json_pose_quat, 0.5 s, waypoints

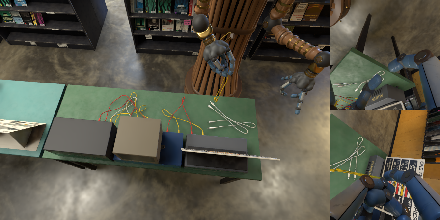R 549 -107 1204, 55 59 -59, 84 -39 38, 0, tips 0 15 156, 11 0 177, 0 -24 111, -10 1 176. L 512 328 956, 26 -18 -95, 5 98 -17, 26, tips 0 22 163, 146 0 157, 0 -23 163, -144 0 159. Base. Camera 1171 -346 2061, -41 -7 -91, -10 99 -3
{"right": {"position": [0.549, -0.107, 1.204], "rotation": [0.074, -0.704, -0.548, -0.446], "gripper": 0.000, "thumb": [0.000, 0.015, 0.156], "index": [0.011, 0.000, 0.177], "middle": [0.000, -0.024, 0.111], "ring": [-0.010, 0.001, 0.176]}, "left": {"position": [0.512, 0.328, 0.956], "rotation": [0.132, 0.012, 0.987, -0.087], "gripper": 0.026, "thumb": [0.000, 0.022, 0.163], "index": [0.146, 0.000, 0.157], "middle": [0.000, -0.023, 0.163], "ring": [-0.144, 0.000, 0.159]}, "base": [0.000, 0.000, 0.000]}

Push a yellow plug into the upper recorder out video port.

{"right": {"thumb": [0.000, 0.019, 0.150], "index": [0.000, 0.000, 0.171], "middle": [0.000, -0.026, 0.113], "ring": [0.004, 0.001, 0.168]}, "left": {"rotation": [0.132, 0.012, 0.987, -0.088], "index": [0.147, 0.000, 0.157], "ring": [-0.147, 0.000, 0.157]}}
